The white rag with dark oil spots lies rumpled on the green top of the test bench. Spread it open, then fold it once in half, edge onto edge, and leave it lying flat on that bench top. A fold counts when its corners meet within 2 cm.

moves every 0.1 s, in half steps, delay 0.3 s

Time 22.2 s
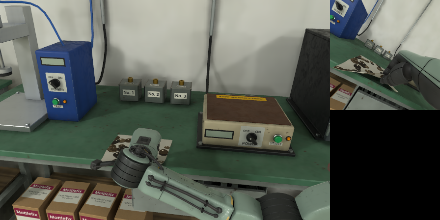C525 R487620422502586550518450585000t519548650i522565651m508554576r486552568e565613350

R508474537464500509500
R508478540464500509500
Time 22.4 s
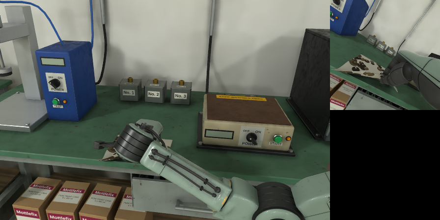C525 R487617425500593538519463591000t519548650i522565651m508554576r486552568e563609355

R511482544464500509500
R512486545465500512500
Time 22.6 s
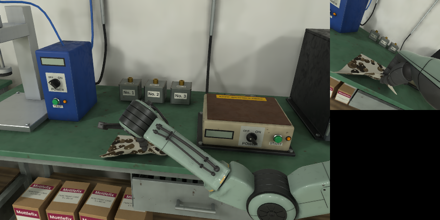C525 R488614428497597524520477595000t519548650i522565651m508554576r486552568e562604360

R512492545466500513500
R512498545465500512500
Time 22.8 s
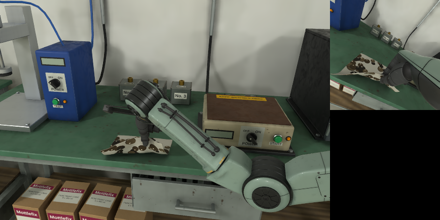C525 R488612432493599511521491597000t519548650i522565651m508554576r486552568e561600366

R511504547465500512500
R512514552471502514500
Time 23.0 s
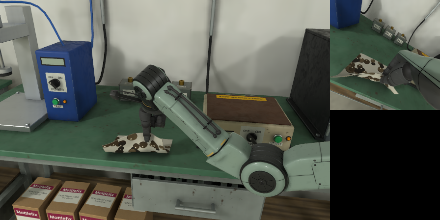C525 R490611437489599498521505598000t519548650i522565651m508554576r486552568e562596373

R514526556475504514500
R514536554477504516500
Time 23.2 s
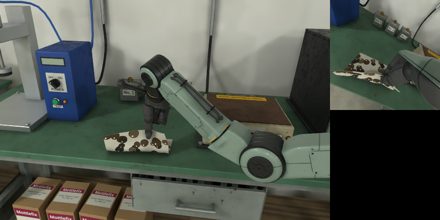C525 R490611441484598484520519596000t519548650i522565651m508554576r486552568e563591380

R513540548481504513500
R511538537486502510500
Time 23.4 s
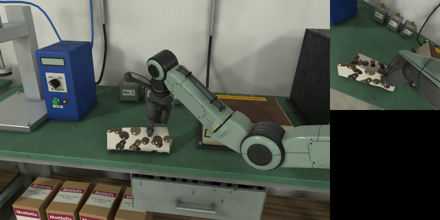C525 R492613446479594474520530593000t518548650i522564651m508554576r486552568e565588387

R507534525491500506500
R505530518493500503500
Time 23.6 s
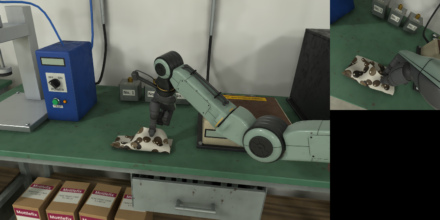C525 R493617452474591466520539590000t518548650i522564651m508554576r486552568e568586393

R502528514494500501500
R501516508
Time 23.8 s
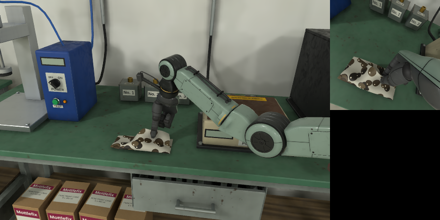C525 R494620455471588462518544588000t518548650i522564651m508554576r486552568e571586397

hold
R500500500
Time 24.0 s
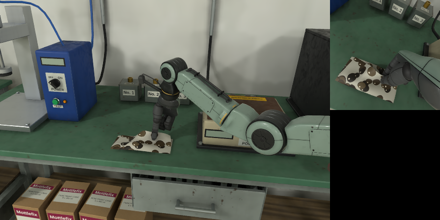C525 R494624457471587459518547587000t517548650i522564651m508554576r486552568e572585398

hold
hold
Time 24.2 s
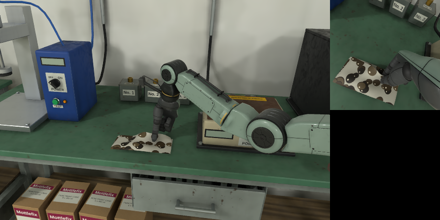C525 R494625457471586459518547586000t517548650i522564651m508554576r486552568e572584399

hold
hold
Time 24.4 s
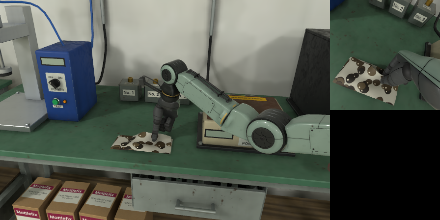C525 R494625457471586459518547586000t517548650i522564651m508554576r486552568e572584399

hold
hold
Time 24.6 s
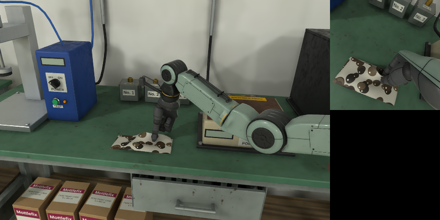C525 R494625458471586459518547586000t517548650i522564651m508554576r486552568e572584399

hold
hold
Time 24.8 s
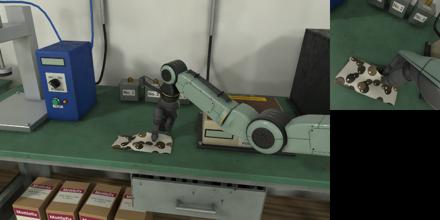C525 R494625457471586459518547586000t517548650i522564651m508554576r486552568e572584399

hold
hold
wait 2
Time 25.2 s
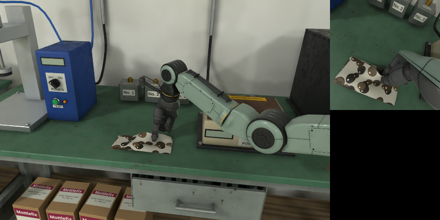C525 R494625457471586459518547586000t517548650i522564651m508554576r486552568e572584399

hold
hold
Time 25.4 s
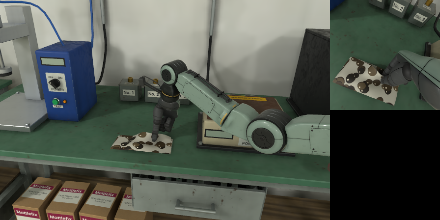C525 R494625457471586459518547586000t517548650i522564651m508554576r486552568e572584399

hold
hold
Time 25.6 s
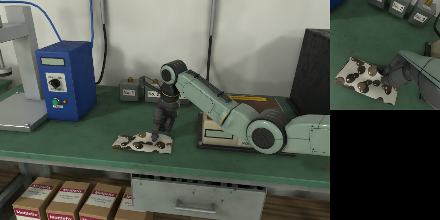C525 R494625457471586459518547586000t517548650i522563651m508554576r486552568e572584399

hold
hold
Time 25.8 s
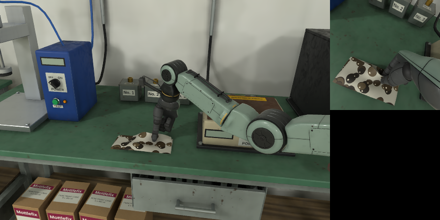C525 R494625457471586459518547586000t517548650i522563651m508554576r486552568e572584399

hold
hold
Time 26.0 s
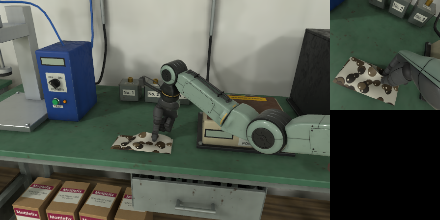C525 R494625457471586459518547586000t516548650i522563651m508554576r486552568e572584399

hold
hold
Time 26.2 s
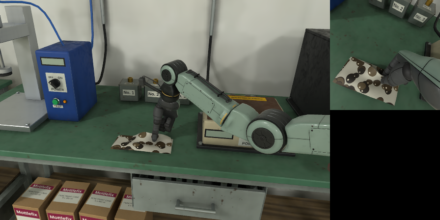C525 R494625457471586459518547586000t516548650i522563651m508554576r486552568e572584399

hold
hold
hold
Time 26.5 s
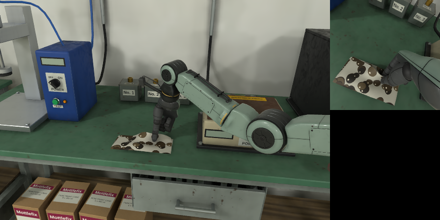C525 R494625457471586459518547586000t516548650i522563651m508554576r486552568e572584399

hold
hold
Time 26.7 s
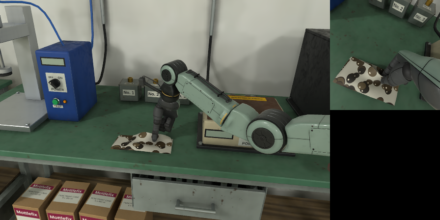C525 R494625457471586459518547586000t516548650i522563651m508554576r486552568e572584399

hold
hold
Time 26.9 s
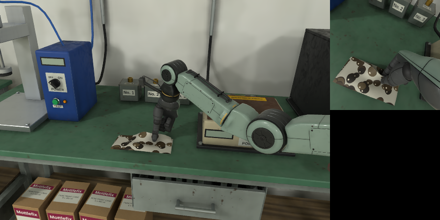C525 R494625457471586459518547586000t516549650i522563651m508554576r486552568e572584399

hold
hold
R500498500t505513496i502490497m500500501
